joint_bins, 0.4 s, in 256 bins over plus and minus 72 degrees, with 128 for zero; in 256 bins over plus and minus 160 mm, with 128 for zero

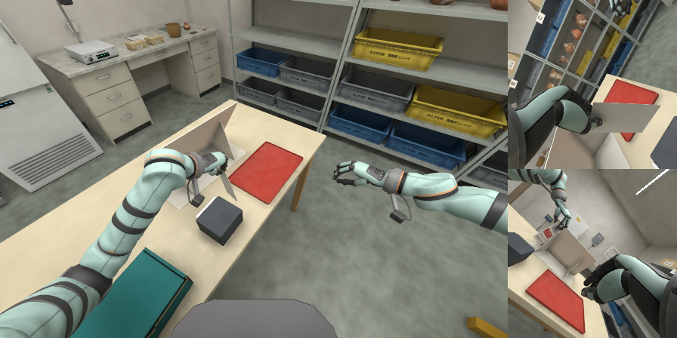R joints 28 85 -47 114 -10 13 75, 453 -244 1017, 37 44 -82, 52 63 57, 2, tips 13 32 104, 18 47 105, 4 46 105. L joints 28 25 -21 121 54 -89 23, 481 96 1019, 37 -3 -93, -67 69 -29, 0, tips 12 -35 103, 17 -41 105, 4 -45 104. Torso joints 320. Base. Head 0 45. Camera 102 -1 1448, 67 0 -74, 0 -100 0

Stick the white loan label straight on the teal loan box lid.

128 128 128 128 128 128 128 7 128 128 128 128 128 128 128 128 128 124 117 112 127 74 141 135 0 128 128 128 128 128 128 128 128 128 128 128 128 128 128 128
